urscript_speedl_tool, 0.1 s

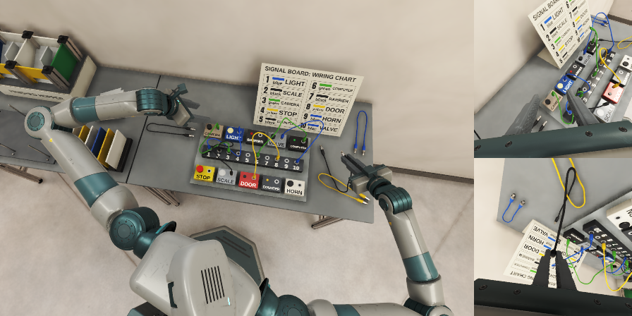R 421 954 351, -21 62 75, -93 11 -35, 12. L -138 888 515, 47 82 33, 57 0 -82, 64. Base. Camera 1157, 0 94 35, 100 0 0

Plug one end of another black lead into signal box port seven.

speedl(in_tool([-0.101, 0.030, -0.159, -0.11, 0.09, -0.34]), a=5) # right
rq_move(255) # right
speedl(in_tool([0.064, 0.181, 0.054, -0.13, 0.00, 0.17]), a=5) # left
rq_move(61) # left
set_base([0.000, 0.000, 0.00])
